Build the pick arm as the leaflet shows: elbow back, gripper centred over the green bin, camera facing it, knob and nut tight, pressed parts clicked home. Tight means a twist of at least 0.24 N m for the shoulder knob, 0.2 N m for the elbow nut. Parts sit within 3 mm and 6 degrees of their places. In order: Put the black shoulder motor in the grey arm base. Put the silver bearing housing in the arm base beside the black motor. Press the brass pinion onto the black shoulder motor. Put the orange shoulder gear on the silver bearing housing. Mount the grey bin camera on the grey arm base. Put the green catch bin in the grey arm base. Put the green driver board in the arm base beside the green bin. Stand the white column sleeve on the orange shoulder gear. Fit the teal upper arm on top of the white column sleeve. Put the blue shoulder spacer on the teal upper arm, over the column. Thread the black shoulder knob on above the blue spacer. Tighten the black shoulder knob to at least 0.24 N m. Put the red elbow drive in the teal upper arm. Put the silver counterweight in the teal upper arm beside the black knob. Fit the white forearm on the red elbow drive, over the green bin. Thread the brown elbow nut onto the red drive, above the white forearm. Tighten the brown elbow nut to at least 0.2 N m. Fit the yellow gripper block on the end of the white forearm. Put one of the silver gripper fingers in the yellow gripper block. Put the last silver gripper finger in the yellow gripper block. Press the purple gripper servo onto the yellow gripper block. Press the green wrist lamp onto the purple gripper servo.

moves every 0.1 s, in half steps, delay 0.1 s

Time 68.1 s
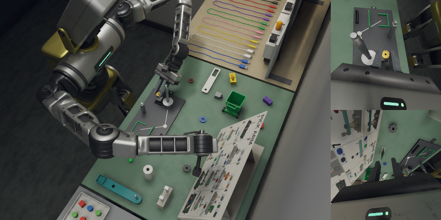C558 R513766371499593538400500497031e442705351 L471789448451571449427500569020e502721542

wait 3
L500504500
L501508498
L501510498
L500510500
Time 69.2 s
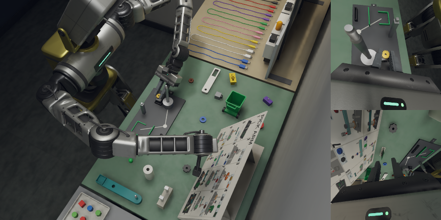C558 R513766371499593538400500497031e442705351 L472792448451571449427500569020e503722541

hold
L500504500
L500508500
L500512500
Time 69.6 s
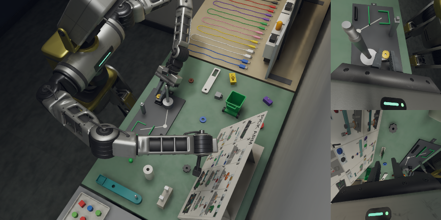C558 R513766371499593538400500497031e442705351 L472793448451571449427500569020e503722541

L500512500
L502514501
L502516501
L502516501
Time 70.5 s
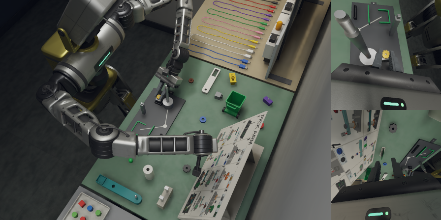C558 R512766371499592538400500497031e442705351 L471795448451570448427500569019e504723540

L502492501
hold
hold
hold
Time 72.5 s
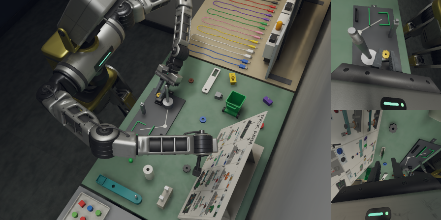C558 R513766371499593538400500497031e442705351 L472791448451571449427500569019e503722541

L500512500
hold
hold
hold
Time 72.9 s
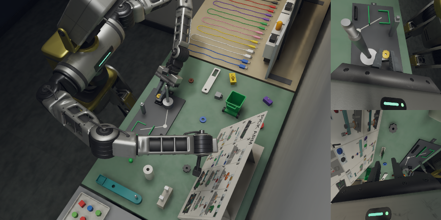C558 R513766371499593538400500497031e442705351 L472793448451571449427500569019e503723541

hold
L500504500
L500506500500500500512
hold
hold
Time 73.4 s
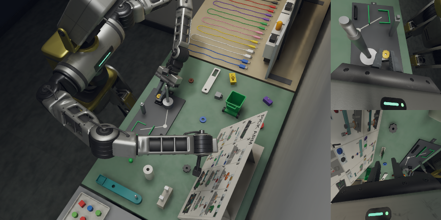C558 R513766371499593538400500497031e442705351 L472794448451571449427500569030e503723541

hold
L500498500
L500488500
L498478499
L498482499
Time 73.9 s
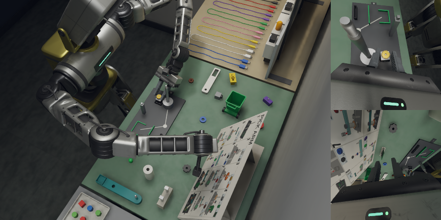C558 R513766371499593538400500497031e442705351 L472794448451571449427500569031e503723541

hold
hold
L500500500500500500478
hold
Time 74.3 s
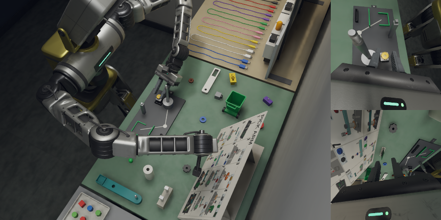C558 R513766371499592538400500497031e442705351 L472791448451571449427500569031e503722541

hold
hold
L500502500
L500506500
L500510500
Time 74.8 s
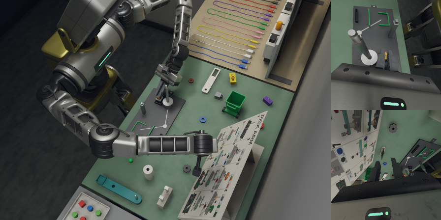C558 R513766371499593538400500497031e442705351 L472791448451571449427500569008e503722541

L498512499
L498512499
L498518499
L498520499
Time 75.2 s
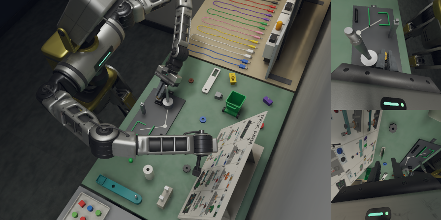C558 R512766371499593538400500497031e442705351 L471792447451570448427500569008e503722541

L498520499
hold
hold
hold
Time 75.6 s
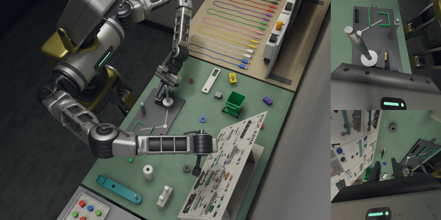C558 R512766371499593538400500497031e442705351 L471792447451570447427501569008e503723541

hold
L500512504
L502504505
L504500506
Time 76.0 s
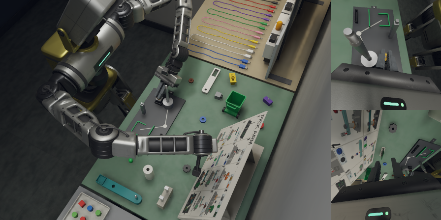C558 R512766371499592538400500497031e442705351 L471792447451570448427500569007e503723541

L504496506501500498525
L503494503501500498500
hold
hold
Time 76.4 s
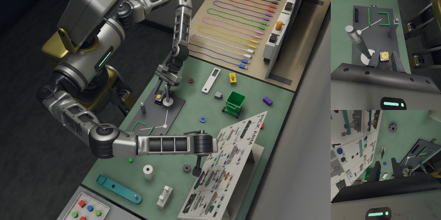C558 R513766371499593538400500497031e442705351 L472791448451570448427500569032e502722542

L500502500
L500512500
L500520500500500500468e506502492
L500514500e506498492
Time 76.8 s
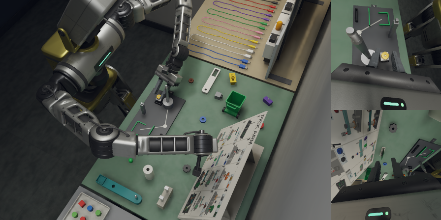C558 R513766371499593538400500497031e442705351 L472792448451571448427500569032e503722541

L500504500
hold
hold
hold
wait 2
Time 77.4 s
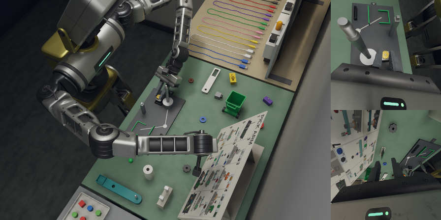C558 R513766371499593538400500497031e442705351 L471794448451570448427500569019e503722540

L500498500
L500494500
hold
L501496498
hold
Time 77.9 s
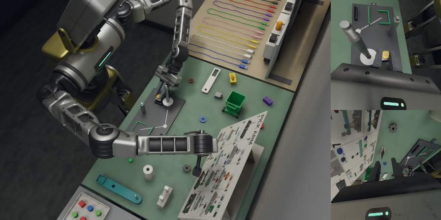C558 R513766371499593538400500497031e442705351 L471793448451571449427500569019e503722541

hold
hold
L502504501
L502508501500500500510
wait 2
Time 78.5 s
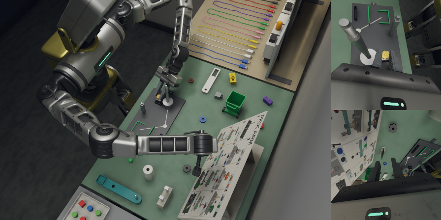C558 R513766371499593538400500497031e442705351 L472794448451571449427500569029e503722540

hold
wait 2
L499480502
L502460510500502500515
L512464538501506498500
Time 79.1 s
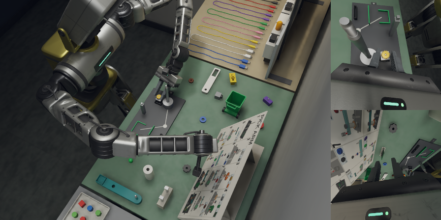C558 R513766371499592538400500497031e442705351 L472792448451571449427500569029e503722541

L522480569502512496516
L528496591501516498500
L531506599503518499517
L530510601503518497500
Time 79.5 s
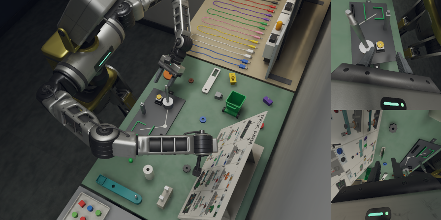C558 R513766371499592538400500497031e442705351 L476787461449572453433501574060e493720553

L531512599503518497513
L529516593503516497500
L526520581503514499500
L515526555503510499500
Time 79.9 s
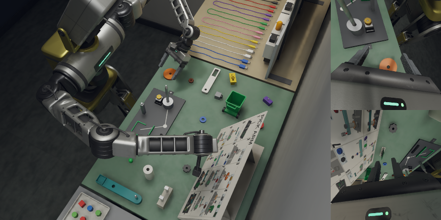C558 R513766371499592538400500497031e442705351 L482789481445574460442501581090e481721562

L508528527
L503520508
hold
hold
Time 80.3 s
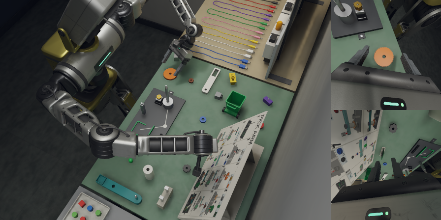C558 R513766371499592538400500497031e442705351 L484794489444574463445500584090e480721563

hold
hold
L499516502
L499532502
L499540502
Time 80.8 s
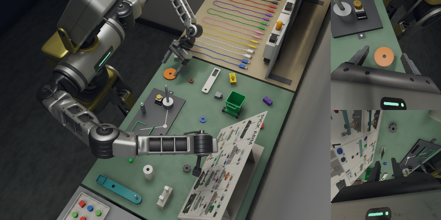C558 R513766371499593538400500497031e442705351 L484796489444574464445500584090e480721562

L500538500
L502530501
L500520500
L500510500
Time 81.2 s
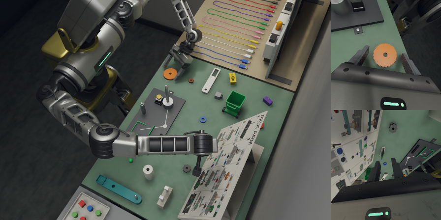C558 R513766371499593538400500497031e442705351 L484803489444574464445500584090e484722560

L500504500
hold
L500500500500500500460
L500500500500500500460
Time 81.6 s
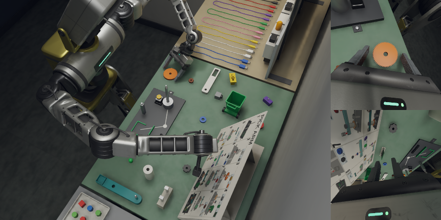C558 R513766371499593538400500497031e442705351 L484805489444574464445500584090e485722560

L500500500500500500460
L500500500500500500490
L500500500500500500490
L500500500500500500490
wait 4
L500476500
L498450499
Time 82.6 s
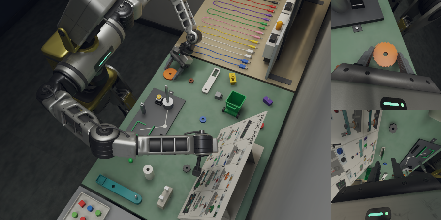C558 R513766371499593538400500497031e442705351 L484805489444574464445500584065e485722560

L493424495
L486406487
L476400476
L465406465
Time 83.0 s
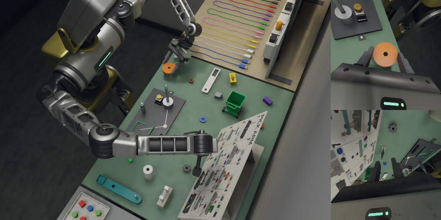C558 R513766371499592538400500497031e442705351 L483790488444575464445500584065e478721564

L454416451
L449426438499498502500
L454434425
L466438418
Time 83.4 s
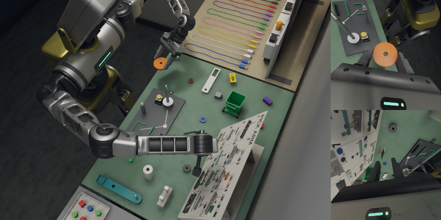C558 R513766371499592538400500497031e442705351 L475774480444575464445500584065e478720564

Re498500499 L487442411e584476438
L502446405497498501500e586466424
L513450401
L517456402
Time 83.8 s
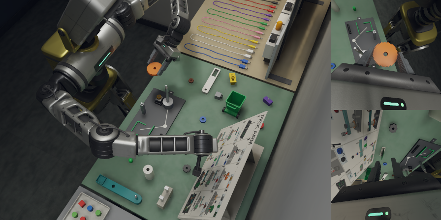C558 R513766371499593538400500497031e442705351 L470759460444575463445500583065e494715552

L519478408500498500500
L517504420
L511524450
L506532481
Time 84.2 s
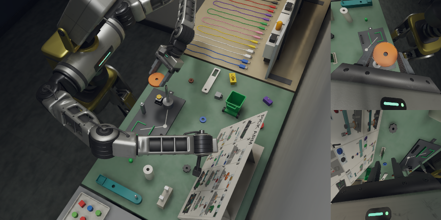C558 R513766371499593538400500497031e442705351 L473754440444575463444499583065e508710533

L503524497
hold
hold
hold
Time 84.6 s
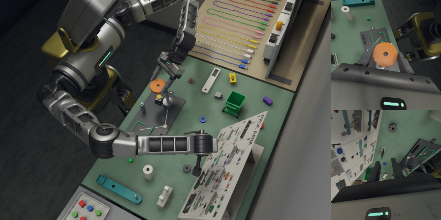C558 R513766371499593538400500497031e442705351 L474759438445574463444500583065e509712530

hold
L510504507
L520510513
L527514518
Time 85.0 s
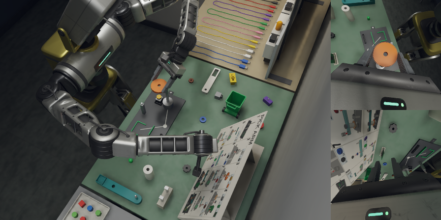C558 R513766371499592538400500497031e442705351 L475759438445575463444500583065e509712531

L529514519e491504520
L525510518e492498514
L519508512
L511512505
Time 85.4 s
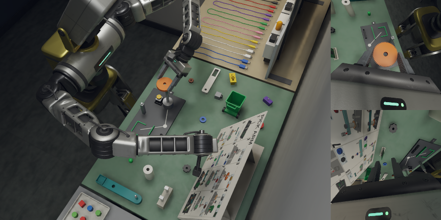C558 R513766371499593538400500497031e442705351 L481762443445574463444500583065e507713534

L504518502
L500524500
L500530500
L500544500
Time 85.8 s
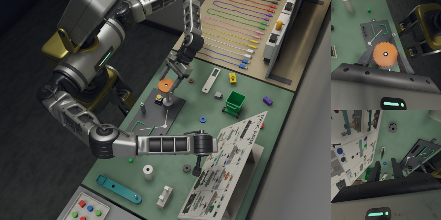C558 R513766371499593538400500497031e442706351 L482766443445574463444500583065e507714535

L500556500
L501572498
L500584500
L500584500498498499500e505528489
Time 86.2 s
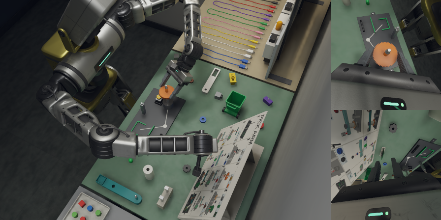C558 R513766371499593538400500497031e442706351 L482779443444574463444499583065e508719533

L500574500e505522489
L502552501
L502532501
L500514500
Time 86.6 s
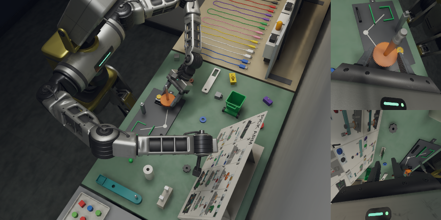C558 R513766371499593538400500497031e442706351 L482793443445574462443500582065e509724531

L500506500
hold
hold
L500502500500500500514
hold
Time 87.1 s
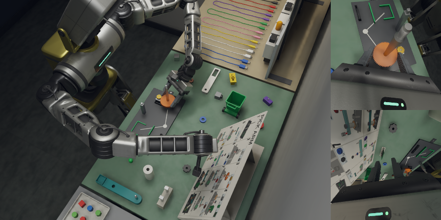C558 R513766371499593538400500497031e442706351 L482794443445574462443500582068e509725530

hold
hold
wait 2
L504478502501498498500
L505460502502492496496
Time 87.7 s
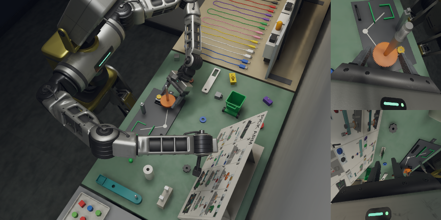C558 R513766371499593538400500497031e442706351 L482794443445574462443500582079e509725530

L513462506504480495500
L518478508507470494496
L523490512508466492500
L524498515510464491496
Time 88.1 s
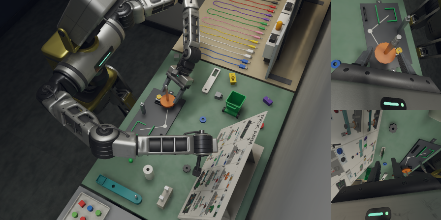C558 R513766371499592538400500497031e442706351 L484788444453577457433500574071e507721535

L525502513510464491500
L525504513510464491496
L524504515511464494500
L524504515511464494497
